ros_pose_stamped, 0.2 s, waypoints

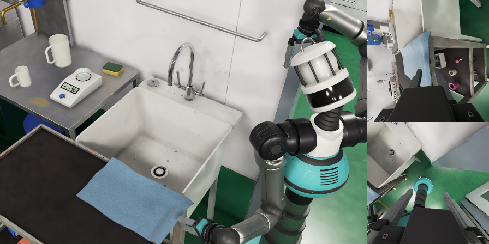R 334 -61 1287, 0 0 -100, 0 -100 0, 80. L -23 453 919, 70 41 -58, -42 -42 -81, 32. Camera -708 677 2072, 70 -21 -68, -24 -97 4
right_pose: {position: {x: 0.3338, y: -0.0609, z: 1.2866}, orientation: {x: -1.000, y: 0.001, z: -0.001, w: 0.000}}
right_gripper: {position: 0.0800}
left_pose: {position: {x: -0.0230, y: 0.4533, z: 0.9187}, orientation: {x: -0.801, y: 0.385, z: -0.258, w: 0.379}}
left_gripper: {position: 0.0317}

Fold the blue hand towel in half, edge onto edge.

right_pose: {position: {x: 0.3338, y: -0.0608, z: 1.2870}, orientation: {x: -1.000, y: 0.001, z: -0.001, w: 0.000}}
left_pose: {position: {x: -0.0245, y: 0.4517, z: 0.9031}, orientation: {x: -0.797, y: 0.382, z: -0.264, w: 0.386}}
